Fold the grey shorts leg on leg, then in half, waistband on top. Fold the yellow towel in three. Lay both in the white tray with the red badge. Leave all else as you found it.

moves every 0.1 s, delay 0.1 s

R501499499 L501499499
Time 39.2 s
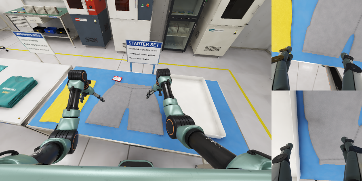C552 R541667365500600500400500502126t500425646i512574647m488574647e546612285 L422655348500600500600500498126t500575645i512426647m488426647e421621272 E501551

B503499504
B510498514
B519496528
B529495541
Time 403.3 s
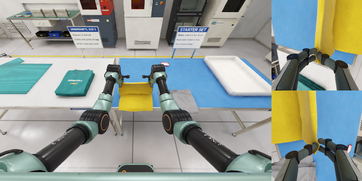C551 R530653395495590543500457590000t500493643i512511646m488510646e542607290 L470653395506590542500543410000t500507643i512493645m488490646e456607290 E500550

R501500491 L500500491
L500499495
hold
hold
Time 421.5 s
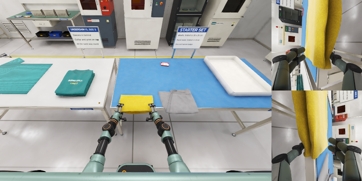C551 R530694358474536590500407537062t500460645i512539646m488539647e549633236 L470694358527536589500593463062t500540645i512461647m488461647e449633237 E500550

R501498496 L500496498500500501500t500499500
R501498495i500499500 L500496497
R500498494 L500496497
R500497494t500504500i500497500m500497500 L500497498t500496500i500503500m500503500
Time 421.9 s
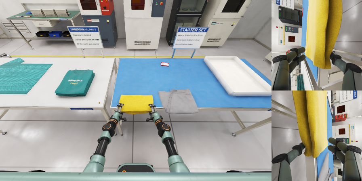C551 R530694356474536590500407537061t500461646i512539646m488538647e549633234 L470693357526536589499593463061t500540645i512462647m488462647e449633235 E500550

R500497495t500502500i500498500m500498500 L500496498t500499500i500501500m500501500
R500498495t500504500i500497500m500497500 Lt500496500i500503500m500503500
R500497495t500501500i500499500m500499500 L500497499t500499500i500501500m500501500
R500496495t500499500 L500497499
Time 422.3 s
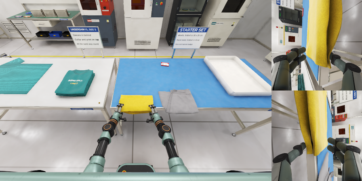C551 R530693354474536590501407537055t500464646i512536646m488536647e549633232 L470692357526536589499593463056t500537645i512463647m488464647e450633234 E500550

R500495496t500501500 L500497499t500499500
R499495496t500500499i500499500m500499500 L500497499i500501500m500501500
R499495498t500501500i500499500 L500496499
R500495499t500504500i500497500m500497500 L500497500t500496500i500503500m500503500
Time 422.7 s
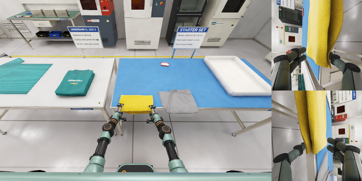C551 R530691353474536590500407537055t500464645i512536646m488536647e548633230 L470691357526536589499593463055t500536645i512464647m488464647e450633234 E500550

R500495499t500501500i500498500m500499500 L500497500t500499500i500501500m500501500
Rt500503500i500497500m500497500 Li500501500m500501500
R500498499t500499500i500499500m500500499
Rm500501500
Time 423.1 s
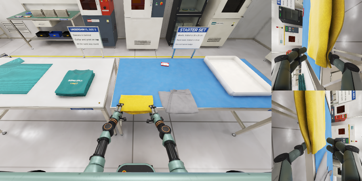C551 R530690353474536590501407537050t500467645i512533647m488533647e548633229 L470690357526536589499593463052t500535646i512465647m488466647e450633234 E500550

Ri500501500m500501500
Rt500501500i500499500
R500500501t500504500i500497500m500497500 L500499500500499500500t500496499i500503499m500503499
R499500503500499500500t500503500 L500499501t500497500i500504500m500503500
R499500504t500504500i500497500m500496500 L501500501t500495499i500504499m500504499
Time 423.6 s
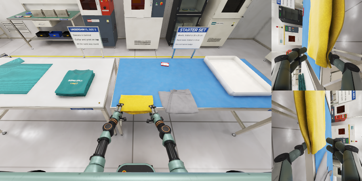C551 R530690353474536589500407537047t500468645i512532647m488532646e548633230 L470690357525536590500593463048t500533645i512467646m488467646e450633234 E500550

R500501503t500509498i500493499m500492499 L500500501t500489498i500508499m500508499
R500501503t500502500i500499500m500499500 L500500500t500499500i500501500m500501500
R500501503t500506499i500495499m500495499 L500500500t500494500i500505500m500505500
R500501503t500498501i500499500m500499500 L500500500t500502501i500501501m500501501
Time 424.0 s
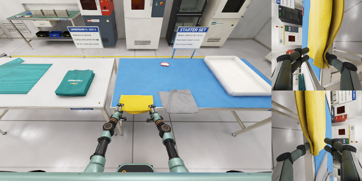C551 R530691355473536589500407537038t500473645i512528646m488528646e548633232 L470691358525536590500593463039t500527644i512472646m488472646e450633234 E500550

R501501503t500503500i500497500m500497500 L500500500t500496500i500503500m500503500
R500500503t500500501m500498501 L500500500t500500501m500502501
R500500503t500504499i500498500m500498500 L500500501t500496500i500503500m500503500
R500500503t500501500i500498500m500498500 L500500501t500490497i500508498m500508498
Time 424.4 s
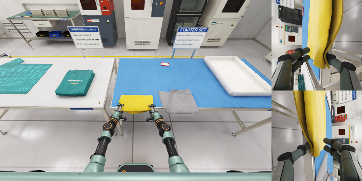C551 R530691357473536589500407537034t500474645i512525646m488526646e549633234 L470691358525536590500593463034t500525645i512474646m488474647e450633235 E500550

R500499502t500506499i500496499m500496499 L500501500t500498500i500501500m500502500
R500499501t500512497i500491498m500491498 Lt500493498i500506499m500506499
Rt500502500i500499500m500498500 Lt500505502i500498501m500498501
Rt500496501i500502501m500501501 Li500499501
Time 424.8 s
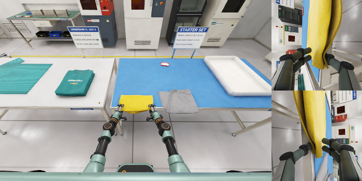C551 R530692358473536589500407537019t500483643i512519645m488519645e549633235 L470692358525536590500593463023t500519644i512479646m488480646e450633236 E500550

Rt500491503
Rt500494502i500502501
Rt500498500
hold
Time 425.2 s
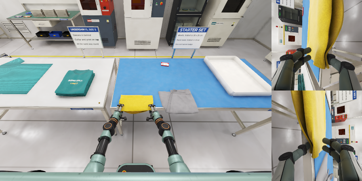C551 R530692358473536589500407537030t500475645i512523647m488522646e549633235 L470692358525536590500593463030t500524646i512477646m488477646e450633236 E500550

Rt500502499i500499500m500499500 Lt500498500i500501500m500501500
R500497499t500507499i500496499m500496499 L499499499500499499500t500494498i500504499m500504499
Rt500504500i500496500m500496500 L499499498t500496500i500504500m500504500
Rt500501500i500499500m500499500 L500500498t500494498i500505499m500504499
R500500499t500505498i500494499m500495499 L500500498t500500501i500500501m500500501
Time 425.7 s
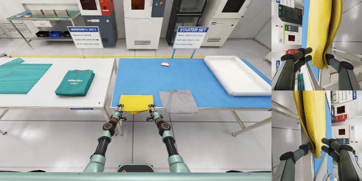C551 R530691358473536589500407537023t500480645i512520646m488519646e549633235 L470692358525536590501593462023t500520645i512480646m488480646e450633236 E500550

R500502498t500503500i500496500m500497500 L500501498t500499500i500501500m500501500
R501502498t500505499i500496499m500496499 L500502498t500493498i500505499m500505499
R501502498t500498502i500500501m500500501 Lt500496500i500505500m500504500
R500502499t500502501i500497501m500497501 L500501499t500497501m500504501
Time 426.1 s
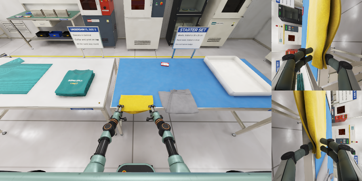C551 R530692357473536589500407537016t500483644i512516646m488516646e549633235 L470693358525536590501593462014t500515644i512485646m488484646e450633236 E500550

R500501499t500503501m500497501 L500502498t500499502i500503501m500503501
R500501499i500496500m500496500 Lt500500501i500501500m500502500
R500501498500499500500t500506498i500495498m500495498 Lt500491496i500507497m500507497
Rt500514494i500489495m500489495 Lt500484493i500513495m500513495
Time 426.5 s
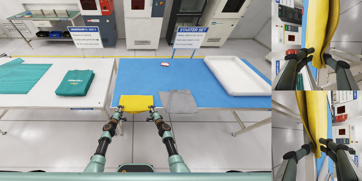C551 R530693357473536589500407537011t500485645i512513647m488514647e549633235 L470693358525536590501593463010t500513645i512487646m488486646e450633236 E500550

R500499499t500517492i500486494m500486494 Lt500485493
Rt500518491i500485494m500485494 Lt500483492i500514495m500514495
Rt500518491m500485494 Lt500482491i500515494m500514494
Ri500486494 Lm500514494
Ri500486494
Rt500518491
Lm500514494
Rm500485494
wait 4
L500500499
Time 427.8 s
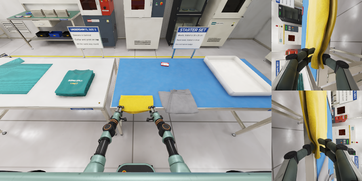C551 R530693357472536589500407537004t500489644i512510645m488510646e549633235 L470693358525536590501593463004t500510644i512490645m488489645e450633236 E500550

hold
hold
R500494502499500501500 L500494502499501501500
R500489504498499501500 L500489504498501501500
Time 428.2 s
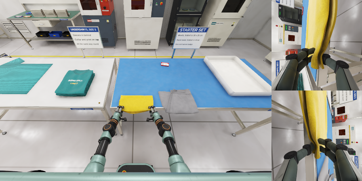C551 R530693357472536589500407538004t500489644i512510645m488510646e549633235 L470693358525536590501593462004t500510644i512490645m488489645e450633236 E500550

R500485505498499500500i500485494 L500486505498502500500
R500484506497500500500 L500484505497502499500i500515494m500514494
R499482507497500500500t500519491 L499482507497502499500
R500482508497500500500 L499482507496502499500
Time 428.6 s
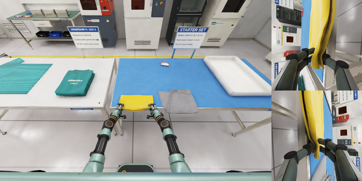C551 R530686360472540587500409542004t500488644i512510646m488510646e549633235 L470687360528540587499591458004t500510644i512490646m488490645e450633236 E500550

R500481509496500500500t500519490 L499481509496501500500t500482491
R500481510495500500500 L500481510496501500500
R500480511495500501500i500485493m500485493 L501480511495500500500
R500481512495500501500 L500480512495500500500t500481490m500514494
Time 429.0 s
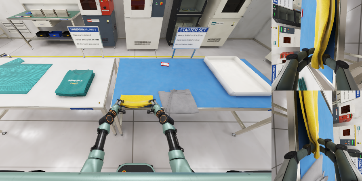C551 R530679364471546584500412548004t500489644i512510646m488510646e548633238 L470679365529546584499588452004t500510644i512490646m488490645e450633238 E500550

R500479515495500500500 L500479514495500500500
R500480516494500500500 L500481515494500500500
R500480517494500500500 L500479517494500500500
R500480516494500500500 L500480517494500500500
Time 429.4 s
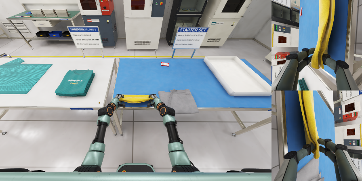C551 R530671371471553580501417555004t500489644i512510645m488509645e548632245 L470671372529553580499583445003t500510644i512490646m488490645e451632246 E500550

R500479516494500500500 L500479517494500500500
R500478517494500500500 L500478517494500500500
R500478517494500500500 L500478516494499500500
R500478516494501499500 L500478516494499500500
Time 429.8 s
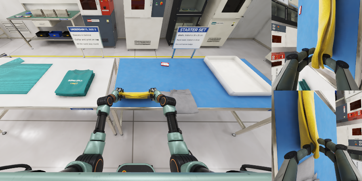C551 R530662379471560575501422562004t500488644i512509645m488509645e548630255 L470662379529560575499578438003t500510644i512490645m488490645e451630256 E500550

R500477516494501499500 L501477516494499501500
R499477516494501499500 L500478516494499501500
R500479514494501499500 L501479514494499501500
R500479513495501499500 L500478513495499501500
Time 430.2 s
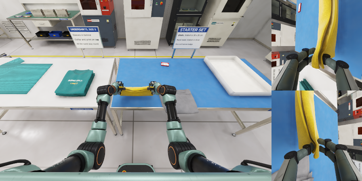C551 R530653386473567570501428569004t500488644i512509645m488509645e547626266 L470653386527567569499572431003t500511644i512491645m488490645e452625266 E500550

R500478512495501499500 L501478512495499501500
R500478510495500499500 L500478511495500500500
R500478509496500500500 L500478509496500500500
R500479508497500500500 L500479508496500500500
